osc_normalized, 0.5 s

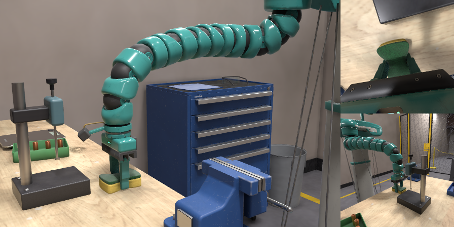R 759 -148 15, 0 0 -100, 0 -100 0, 44. Camera 1131 670 371, -53 -82 -20, -84 54 -1

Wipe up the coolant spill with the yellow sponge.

[0.001, -0.128, 0.004, 0.000, 0.000, 0.000, 0.24]
